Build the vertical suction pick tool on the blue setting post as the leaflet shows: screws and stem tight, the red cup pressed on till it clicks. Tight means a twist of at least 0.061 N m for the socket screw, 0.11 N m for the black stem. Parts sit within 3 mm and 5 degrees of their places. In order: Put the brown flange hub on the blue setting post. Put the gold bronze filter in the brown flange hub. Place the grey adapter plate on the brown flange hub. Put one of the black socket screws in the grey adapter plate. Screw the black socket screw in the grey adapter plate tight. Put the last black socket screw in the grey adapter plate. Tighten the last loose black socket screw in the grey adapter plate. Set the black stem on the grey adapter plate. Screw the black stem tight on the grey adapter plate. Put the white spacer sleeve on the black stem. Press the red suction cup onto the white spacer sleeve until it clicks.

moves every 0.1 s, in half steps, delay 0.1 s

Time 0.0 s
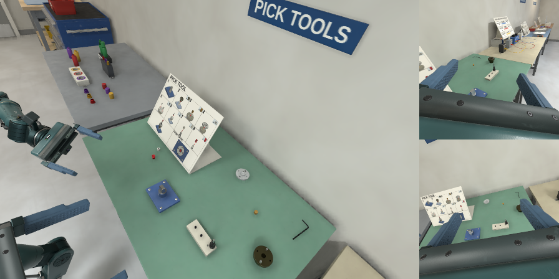C543 R471578281569529566568506426110e427608185 L423618352596507473472531409110e312628411

hold
R500496500 L500496500
R500484500e500484500 L500484500e500484500
R500470500e498468499 L500470500e500470500
R500456500e502458501 L500456500e500458500
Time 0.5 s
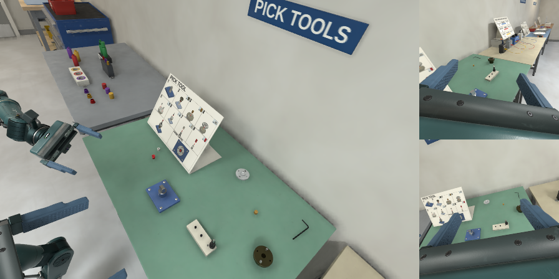C543 R471575281569529566567506426110e427604185 L423614352596507473472531409110e312625411

R500448500e509454504 L500448500e502448501
R500450500e507456502 L500450500e501450502
R500458500e502460499 L500458500e500458500
R500458500e500458500 L500458500e500460500
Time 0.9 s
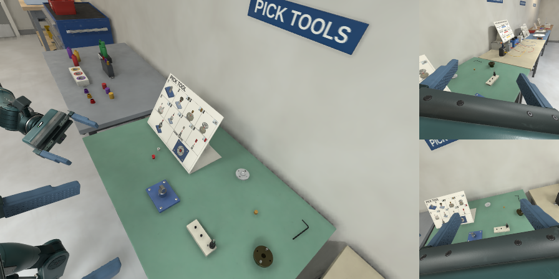C543 R471565281569529566567506426110e429595186 L423604352596507473472531409110e312615411

R500458500e500456500 L500458500e500458500
R500460500e498458501 L500460500e500458500
R500460500e500460500 L500460500e500460500
R500460500e500460500 L500460500e500460500
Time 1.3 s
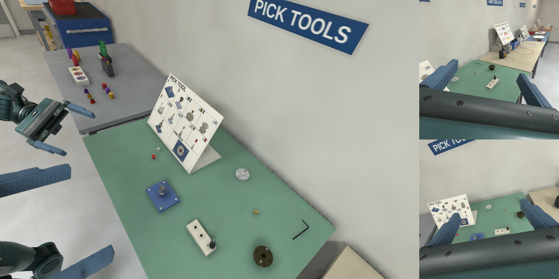C543 R471556281569529566567506426110e429586186 L423595352596507473472531409110e312606411

R500460500e498460499 L500462500e500462500
R500468500e493464498 L500468500e499468498
R500482500e488472495 L500480500e497478497
hold
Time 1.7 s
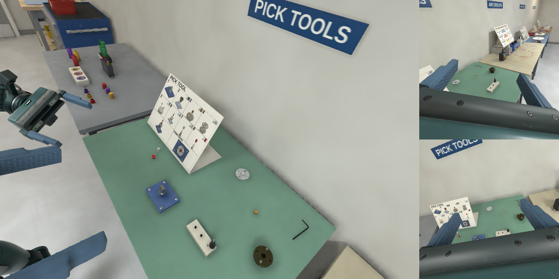C543 R471549281569529566567506426110e427578185 L423588352596507473472531409110e312599411

hold
hold
hold
R500498500
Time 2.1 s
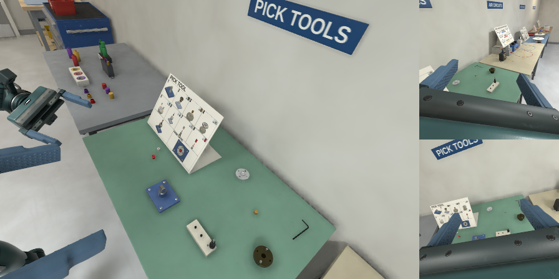C543 R471549282569529566567506426110e427578185 L424588352596507473472531409110e312599411

B500499501
B502496503
B504492507
B506487510
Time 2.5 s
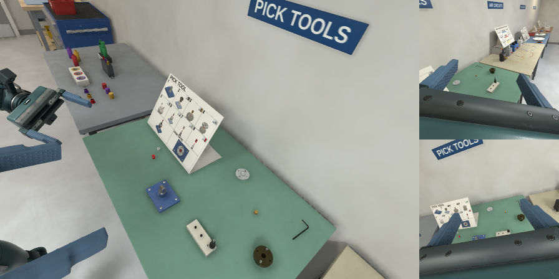C543 R472549282569529567568506427110e430578185 L424588352596506474473531409110e312599410

B507483514
B509479517
B511475520
B512472523
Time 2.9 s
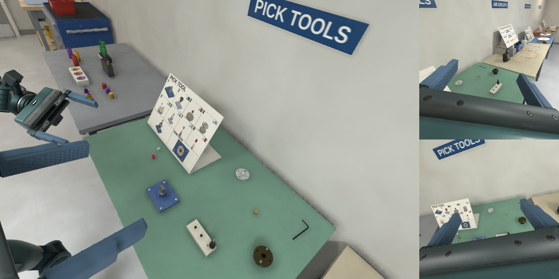C543 R481549285565529570572506431110e443578186 L430588353597506478477531408110e315599405

B513470525
B515467527
B516465528
B517463530
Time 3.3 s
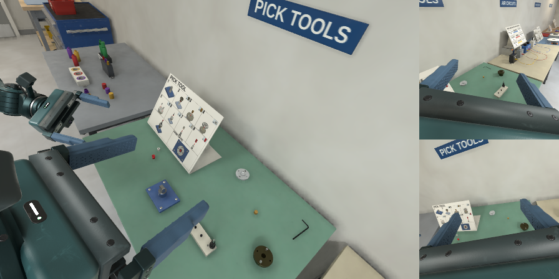C543 R495549291560529575577506436110e465578189 L439588354599506486485531406110e320599397

B517463531
B517463531
B517463531
B517462531
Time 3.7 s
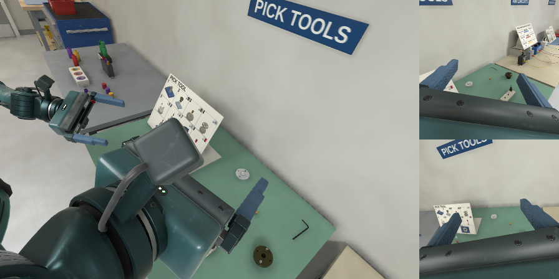C543 R511549299552529580583506444110e491578195 L449588357600506495494531405110e327599389

B516463530
B516465528
B515467527
B514470525
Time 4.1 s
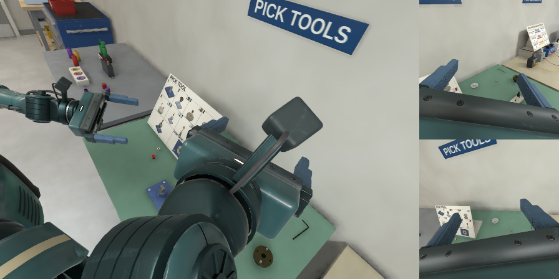C543 R525549308545529584587506451110e514578203 L458588360600507504502531405110e334599382

B513472523
B511476520
B509479517
B507483514
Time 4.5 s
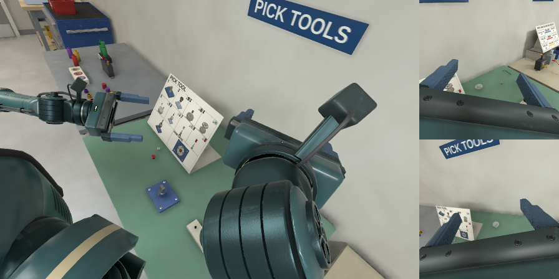C543 R535549315540529587590506457110e530578209 L465588363599507510507531405110e339599377

B505487510
B503492507
B502496504
hold
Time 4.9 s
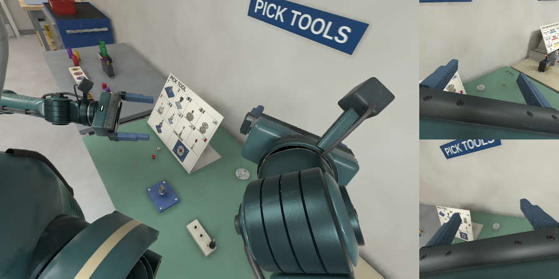C543 R538549318538529588591506459110e536578212 L467588364599507512510531405110e341599375

hold
hold
hold
hold
hold
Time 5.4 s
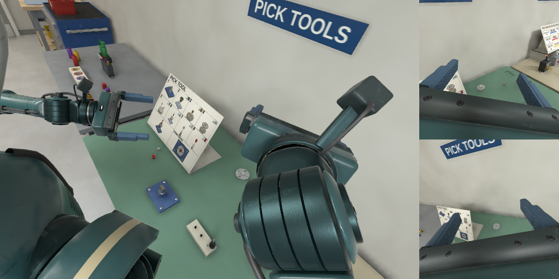C543 R538549318538529588591506459110e535578212 L467588364599507512510531405110e341599375

R508524498492498502474 L486504516494496510500
R515554496483496505500 L467506538489490522500
R525584493471494508500 L444510562483482536500
R530608490463492508500 L427514577475474548500e446396475
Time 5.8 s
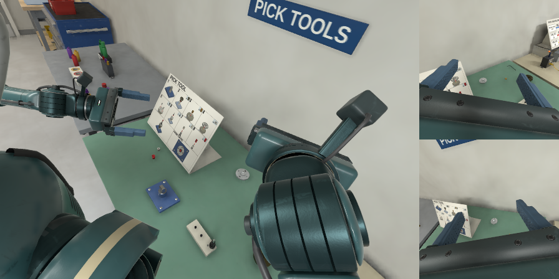C543 R541559317535540585592504460088e532579209 L460590372596522518512525404110e334587374

R536624488459492509500 L413514585471470555500e453414471
R536630488459492511500 L401514580470468558500e466434472
R532630489461492510500 L389514565470466560500e473450476
R530630488465494509500 L378516549473462561500e485458481
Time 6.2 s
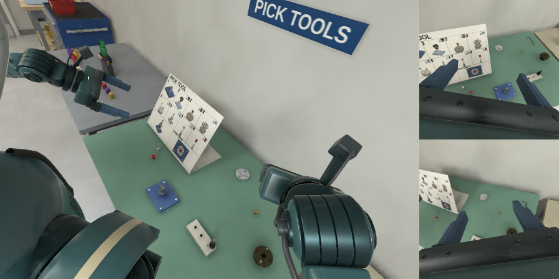C543 R548587315526565571594499466084e529578206 L440592388573562529528513405110e326572367

R526630489469494508500 L370512533475460561500
R523626492473494507500 L370510516478460558500
R521628492475494507500 L371508505481460555500
R521630492477494506500e525492524 L380506501484462550500
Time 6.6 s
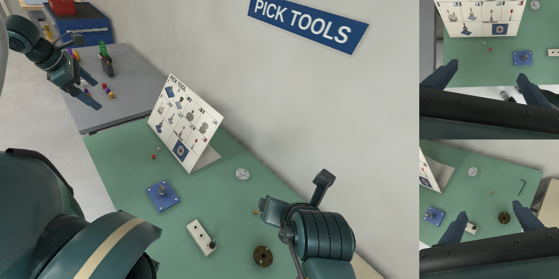C543 R553611313520579558595498470084e529574206 L415594392538587532546512412110e323567365

R521628492477494506500e533498531 L408504498489470538500
R521626492477494508500e539500539 L439502498493480527500
R520630490477494508500e543506546 L469502500496490516500
R521626492479494506500 L490502503
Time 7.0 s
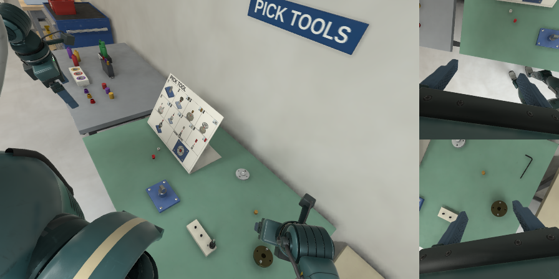C543 R557639311512589545597499475084e536573213 L398595392510595529559518421110e322564363

R519620493481496505500
R516610492481496505500 L500502500
R513586493485496504500
R509558495490496503500
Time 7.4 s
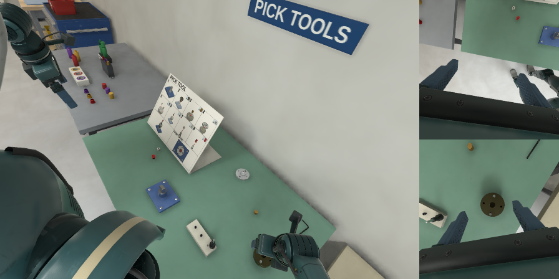C543 R561665310507595532598500479084e545576225 L397595392509595529559519421110e322564363

R504528499
R502508499498500501500
hold
R500498500
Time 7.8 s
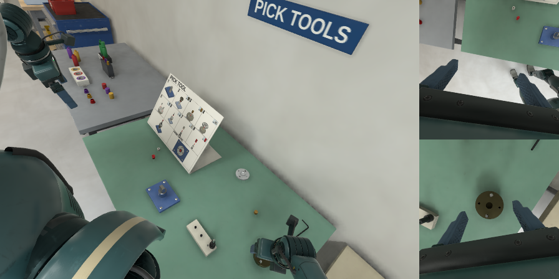C543 R562670309506596529598500481084e548578230 L398595392509595529559519421110e322564363

hold
hold
R499514498
R498530499
R499544504500502500500
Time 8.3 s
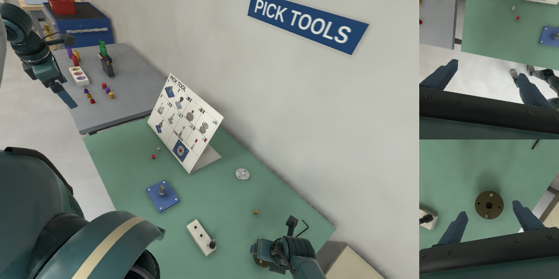C543 R562673309506596529598500481084e549579231 L397595392509595529559519421110e322564363

R503546510
R503540510
R502530508
R501516504
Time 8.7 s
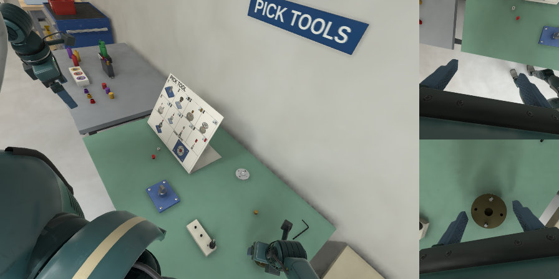C543 R562681311506596529598500480084e551582236 L398595392509595529559519421110e322564363

hold
hold
R500500500500500500460
R500500500500500500460
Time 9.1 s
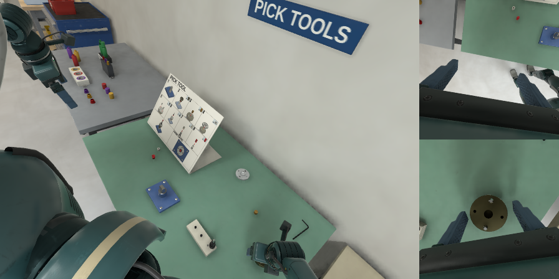C543 R562682311506596529598500480084e551582237 L398595392509595529559519421110e322564363

R500500500500500500460
R500500500500500500460
R500500500500500500460
R500500500500500500490
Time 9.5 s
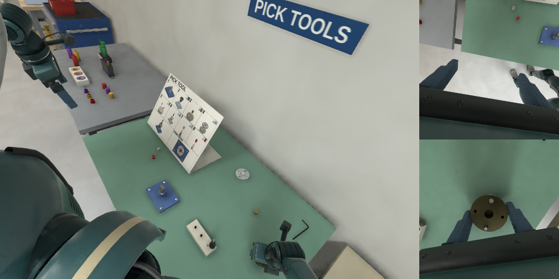C543 R562682311506596529598500480062e551582237 L398595392509595529559519421110e322564363

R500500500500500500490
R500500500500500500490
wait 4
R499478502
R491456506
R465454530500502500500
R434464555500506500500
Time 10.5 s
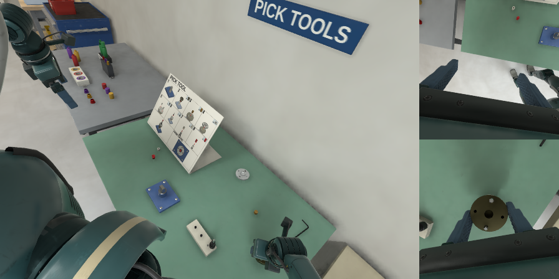C543 R559676313506596529598500479062e551581235 L398595392509595529559519421110e322564363

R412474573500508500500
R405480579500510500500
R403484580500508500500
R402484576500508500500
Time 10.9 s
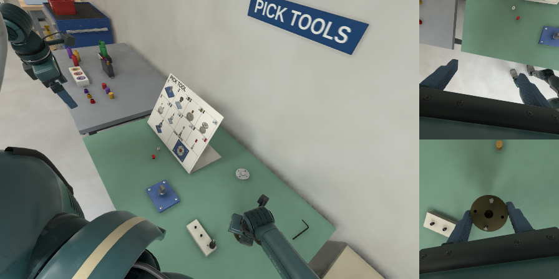C543 R539671330508596528596500473062e554587248 L398595392509595529559519421110e322564363

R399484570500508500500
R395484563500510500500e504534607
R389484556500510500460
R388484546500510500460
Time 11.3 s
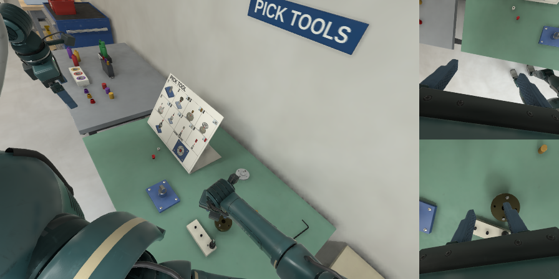C543 R517667344510595528594500466049e555595270 L398595392509595529559519421110e322564363

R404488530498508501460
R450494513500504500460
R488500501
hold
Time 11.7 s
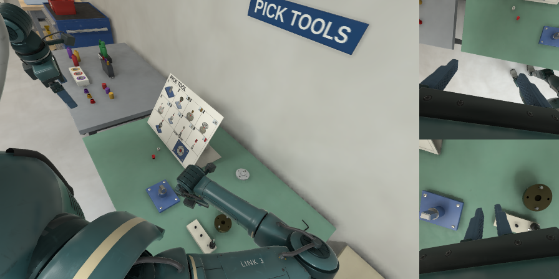C543 R504666348511595527593500463013e553599282 L397595392509595529559519421110e322564363

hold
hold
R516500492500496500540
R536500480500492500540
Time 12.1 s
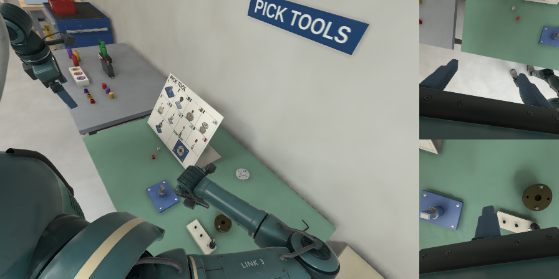C543 R505666347511596528593500464000e553599281 L397595392509595529559519421110e322564363

R559500466500488500540
R576502457500484500540
R579510456501484502540
R574518460501484502540
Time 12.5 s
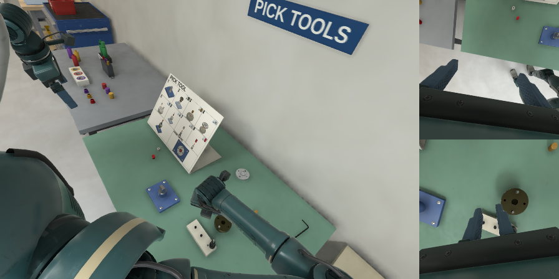C543 R520667339508596529597500474034e556593263 L398595392509595529559519421110e322564363

R556522469500488500540
R534522481500494500540
R516514492
hold
